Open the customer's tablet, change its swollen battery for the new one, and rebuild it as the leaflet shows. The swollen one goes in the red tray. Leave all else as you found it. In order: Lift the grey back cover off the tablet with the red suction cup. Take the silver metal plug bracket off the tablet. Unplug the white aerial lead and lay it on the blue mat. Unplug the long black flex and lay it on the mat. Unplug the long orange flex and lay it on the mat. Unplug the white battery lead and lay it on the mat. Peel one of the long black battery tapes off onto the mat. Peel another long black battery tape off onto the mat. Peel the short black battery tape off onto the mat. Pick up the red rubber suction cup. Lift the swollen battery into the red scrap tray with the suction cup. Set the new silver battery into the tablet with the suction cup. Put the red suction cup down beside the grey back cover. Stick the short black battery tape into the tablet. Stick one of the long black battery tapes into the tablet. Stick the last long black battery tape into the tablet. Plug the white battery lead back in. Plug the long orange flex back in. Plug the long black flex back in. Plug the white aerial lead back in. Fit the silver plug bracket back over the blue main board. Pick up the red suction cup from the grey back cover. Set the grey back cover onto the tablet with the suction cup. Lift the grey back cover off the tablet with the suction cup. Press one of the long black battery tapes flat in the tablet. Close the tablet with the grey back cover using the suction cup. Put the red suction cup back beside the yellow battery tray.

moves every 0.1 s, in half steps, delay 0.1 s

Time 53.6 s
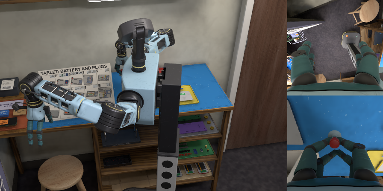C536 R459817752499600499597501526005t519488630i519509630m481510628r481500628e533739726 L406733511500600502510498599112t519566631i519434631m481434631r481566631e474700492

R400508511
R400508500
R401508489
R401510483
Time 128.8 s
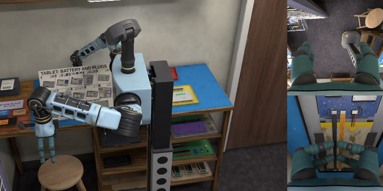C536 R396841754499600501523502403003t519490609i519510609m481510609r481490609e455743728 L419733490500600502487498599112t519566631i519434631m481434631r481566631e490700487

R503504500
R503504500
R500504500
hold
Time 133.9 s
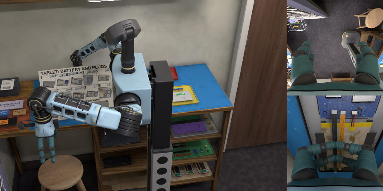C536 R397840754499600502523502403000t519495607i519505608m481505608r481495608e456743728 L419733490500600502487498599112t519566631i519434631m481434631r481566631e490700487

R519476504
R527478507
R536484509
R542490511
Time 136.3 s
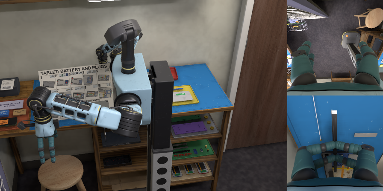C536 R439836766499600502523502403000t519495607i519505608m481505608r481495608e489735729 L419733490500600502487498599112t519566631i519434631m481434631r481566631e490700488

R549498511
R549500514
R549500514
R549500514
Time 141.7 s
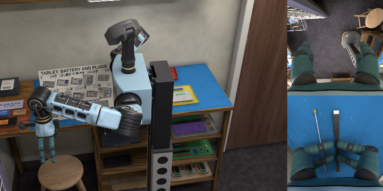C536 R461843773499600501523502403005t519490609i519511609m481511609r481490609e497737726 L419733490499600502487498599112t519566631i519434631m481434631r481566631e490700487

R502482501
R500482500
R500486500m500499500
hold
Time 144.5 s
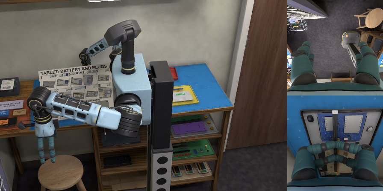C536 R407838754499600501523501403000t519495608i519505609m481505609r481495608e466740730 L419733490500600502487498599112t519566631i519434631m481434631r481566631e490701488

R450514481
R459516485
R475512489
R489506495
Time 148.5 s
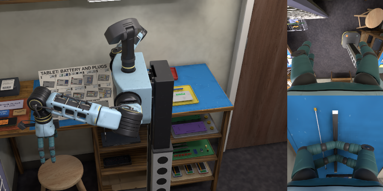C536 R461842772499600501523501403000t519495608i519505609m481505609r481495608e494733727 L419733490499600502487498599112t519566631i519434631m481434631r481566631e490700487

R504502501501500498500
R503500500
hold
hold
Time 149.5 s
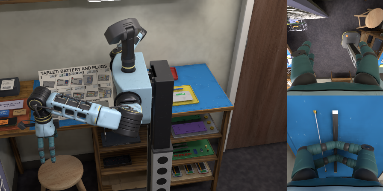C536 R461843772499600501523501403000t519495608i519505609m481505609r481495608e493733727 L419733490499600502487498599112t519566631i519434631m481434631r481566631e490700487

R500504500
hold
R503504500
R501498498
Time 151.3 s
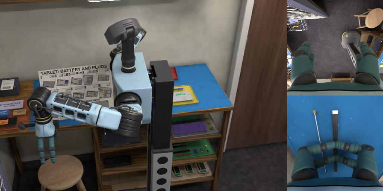C536 R461843772499600501523501403000t519495608i519505608m481505608r481495608e493733728 L419733489499600502487498599112t519566631i519434631m481434631r481566631e490700487

hold
Rt500509492
Rt500506494i500489490m500489490r500511490
Rt500499499i500499497m500499497r500501497
Rt500493501i500507500m500507500r500493500
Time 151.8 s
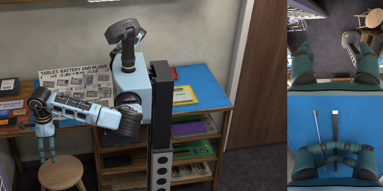C536 R461844772499600501523501403000t519494608i519505608m481506608r481495608e493733728 L419733489499600502487498599112t519566631i519434631m481434631r481566631e490700487

Rt500493501i500508501m500508501r500492501
hold
Ri500506502m500505502
hold
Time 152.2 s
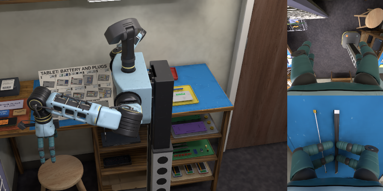C536 R461844773499600501523501403008t519488609i519512608m481512609r481488609e493734728 L419733490499600502487498599112t519566631i519434631m481434631r481566631e490700487

R501500498i500501500
hold
hold
hold
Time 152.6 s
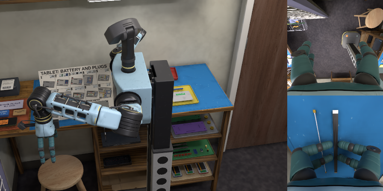C536 R461844772499600501523501403010t519487609i519514609m481513609r481487609e493733728 L419733490499600502487498599112t519566631i519434631m481434631r481566631e490700487

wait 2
R501494498
R501488498
R502484501m500500501
R502482501m500499500
hold
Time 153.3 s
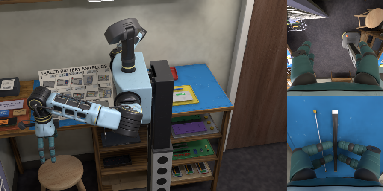C536 R461842773499600501523502403010t519487609i519514609m481514610r481487609e494732727 L419733490499600502487498599112t519566631i519434631m481434631r481566631e490700487

R501492498
hold
hold
hold
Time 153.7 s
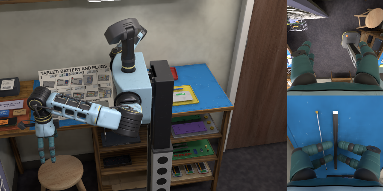C536 R461841773499600501523501403010t519487609i519514609m481513609r481487609e494732727 L419733490499600502487498599112t519566631i519434631m481434631r481566631e490700487

R491490496t500501499i500498499m500498498r500502499
R477480491t500504497i500493496m500492495r500507496
R460478483t500501500i500498499m500497499r500502499
R445484480t500505497i500493495m500493495r500507495
R432492475t500500501i500499501m500500501r500501501
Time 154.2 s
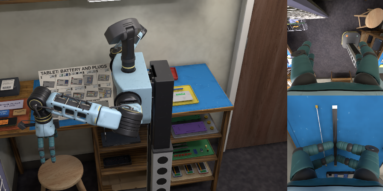C536 R457838771499600501523502403004t519490607i519510607m481508607r481491607e492729728 L419733490499600502487498599112t519566631i519434631m481434631r481566631e490700487

R423496473t500504498i500494497m500494497r500506497
R420498471499500502500t500499503i500502504m500503504r500497504e467508508
R420498471i500503503m500503503r500497503e467512508
R419498468t500498502
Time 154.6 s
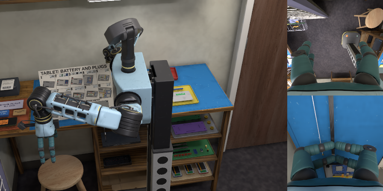C536 R444838767500600501523501403000t519492608i519507607m481507607r481492608e486730729 L419733490499600502487498599112t519566631i519434631m481434631r481566631e490700487

R418498470
R421500469
R420500471
R420498471
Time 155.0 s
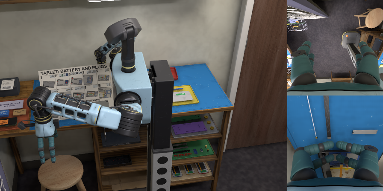C536 R431838762499600501523501403003t519490609i519510609m481509609r481490609e479732730 L419733490500600502487498599112t519566631i519434631m481434631r481566631e490700487

R420498471
R420498471
R421498469
R422498471
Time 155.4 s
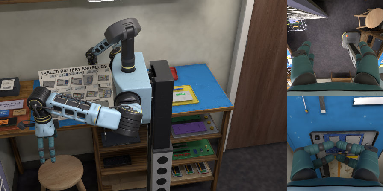C536 R417838758499600501523501403003t519490609i519510609m481510609r481490609e471735731 L419733490500600502487498599112t519566631i519434631m481434631r481566631e490700487

R421500472
R427504474
R433508476
R447512478
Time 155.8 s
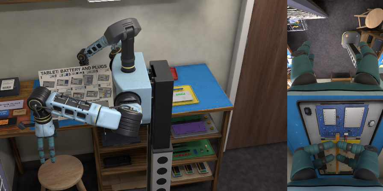C536 R404838753499600501523501403003t519490609i519510609m481510609r481490609e462739730 L419733490500600502487498599112t519566631i519434631m481434631r481566631e490700487

R457514484
R475512489
hold
hold
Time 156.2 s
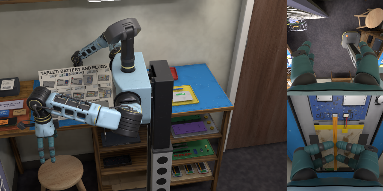C536 R397840751499600501523501403003t519490609i519510609m481510609r481490609e457741729 L419733490500600502487498599112t519566631i519434631m481434631r481566631e490700487

hold
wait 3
R500500500
hold
R501502498
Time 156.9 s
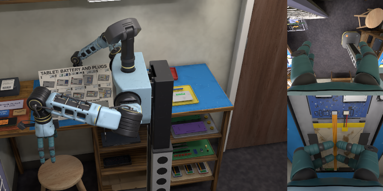C536 R397841751499600501523501403003t519490609i519510609m481510609r481490609e457741729 L419733490500600502487498599112t519566631i519434631m481434631r481566631e490700487

R503504500
R503504500
R503504500
R503504500
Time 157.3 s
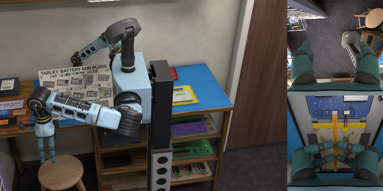C536 R397841751499600501523501403003t519490609i519510609m481510609r481490609e456742728 L419733490500600502487498599112t519566631i519434631m481434631r481566631e490700487

hold
R501502498
R501502498
R501504498
hold
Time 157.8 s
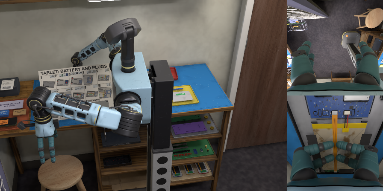C536 R397842751499600501523501403003t519490609i519510609m481509609r481490609e456742728 L419733489499600502487498599112t519566631i519434631m481434631r481566631e490700487

R501498498
hold
hold
hold
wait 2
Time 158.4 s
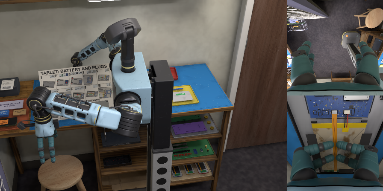C536 R397842751499600501523501403003t519490609i519510609m481510609r481490609e456742728 L419733490500600502487498599112t519566631i519434631m481434631r481566631e490700487

hold
R502500501
R502502501
hold
R503504500
hold
R503502500
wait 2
Rt500505500i500495500m500495500r500505500
hold
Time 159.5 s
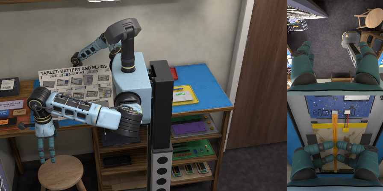C536 R397842751499600501523501403003t519490609i519510609m481509609r481490609e456742728 L419733489500600502487498599112t519566631i519434631m481434631r481566631e490700487

hold
Rt500501499i500498498m500497498r500502498
Rt500505497i500493495m500493495r500507495
Rt500507494i500489491m500489491r500511491
Rt500508494i500488491m500488491r500512491
Ri500489491r500511491
hold
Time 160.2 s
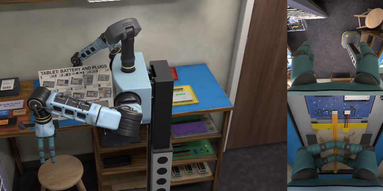C536 R397842751499600501523501403000t519495608i519506608m481506608r481494608e456742728 L419733490500600502487498599112t519566631i519434631m481434631r481566631e490700487

hold
R503498500
hold
R503496500
R501496498
R501494498
R501494498
R500494500
R501494498
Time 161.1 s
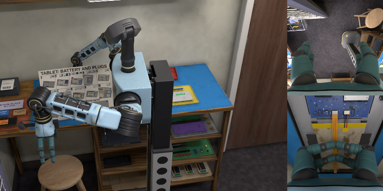C536 R397841751499600501523501403000t519495608i519506608m481505608r481495608e456742728 L419733490500600502487498599112t519566631i519434631m481434631r481566631e490700487

R503494500
R503494500
R503494500
R501494498
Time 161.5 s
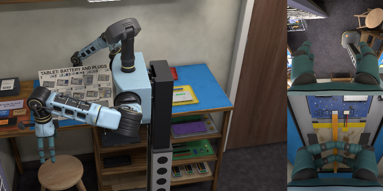C536 R397841751499600501523501403000t519495608i519506608m481505608r481495608e457741729 L419733490500600502487498599112t519566631i519434631m481434631r481566631e490700487

hold
hold
hold
R509488501
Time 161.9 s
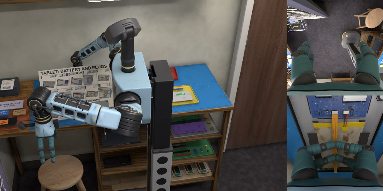C536 R397840751499600501523501403000t519495608i519506608m481505608r481495608e457741729 L419733490500600502487498599112t519566631i519434631m481434631r481566631e490700487

R515478503
R528474506
R539478508
R550486509
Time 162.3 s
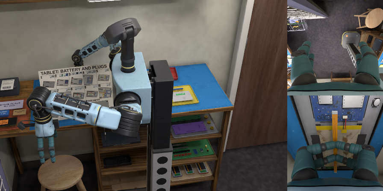C536 R400837752499600501523501403000t519495608i519506608m481505608r481495608e461739730 L419733490500600502487498599112t519566631i519434631m481434631r481566631e490700487

R557492510
R562496510
R565498513
R565498513
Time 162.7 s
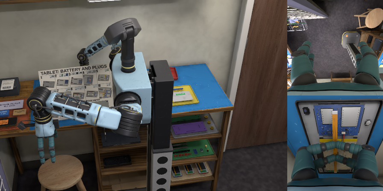C536 R410836753499600501523502403000t519495608i519506608m481505608r481495608e468736731 L419733490500600502487498599112t519566631i519434631m481434631r481566631e490700487

R565498513
R565498513
R565498513
R565498513e541486498
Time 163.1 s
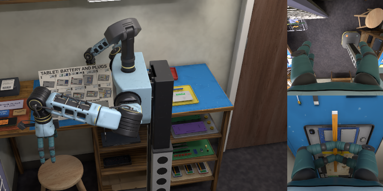C536 R420836756499600501523501403000t519495608i519506608m481505608r481495608e475732730 L419733490500600502487498599112t519566631i519434631m481434631r481566631e490700487

R563498512
R565500513
R565500513
R565498513
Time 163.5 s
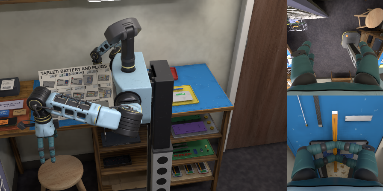C536 R432836758499600501523501403000t519495608i519506608m481505608r481495608e481730730 L419733490500600502487498599112t519566631i519434631m481434631r481566631e490699487

R564498514
R565498513
R565500513
R565500513
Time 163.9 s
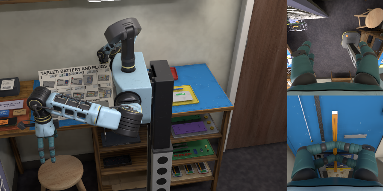C536 R441836760499600501523501403000t519495608i519506608m481505608r481495608e487727729 L419733490500600502487498599112t519566631i519434631m481434631r481566631e490699487

R564500514e534494490
R562498513e537496490
R562500513
R561502512
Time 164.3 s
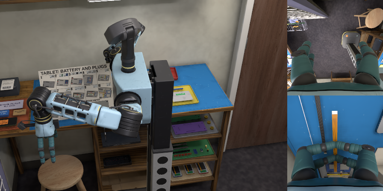C536 R451836762499600501523501403000t519495608i519506608m481505608r481495608e492726727 L419733490500600502487498599112t519566631i519434631m481434631r481566631e490699487

R559506511
R550514509
R544522507
R534526508
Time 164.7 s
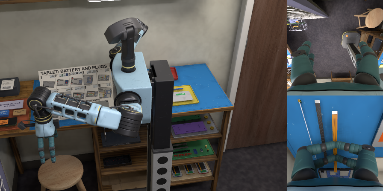C536 R460838764499600501523501403000t519495608i519506608m481505608r481495608e496726726 L419733490499600502487498599112t519566631i519434631m481434631r481566631e490699487

R526526504
R516518502
hold
hold
